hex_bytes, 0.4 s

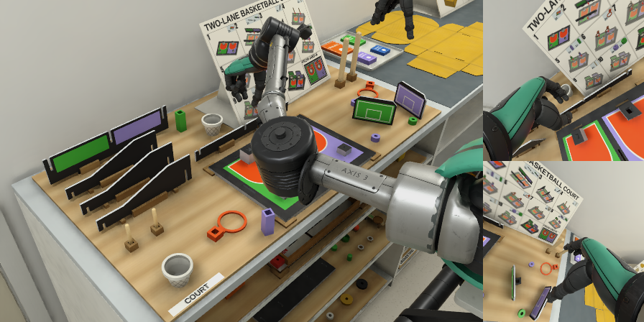R 389 454 1132, 0 100 0, -56 0 83, 96, tips 15 -12 123, 21 106 124, 4 106 125, -13 107 122, -28 104 102. L 15 557 947, 0 100 -1, 68 -1 -73, 26, tips 15 -26 124, 23 -66 125, 6 -68 125, -10 -40 65, -21 -39 59. Base. Camera 707, 0 62 78, 100 0 0

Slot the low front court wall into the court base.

8008008008008008000008008008008008008008008008008008008008008008007E069BA6F7F48027E6B078008008007FD7ED7FE8008008008008008007F4800800800800800
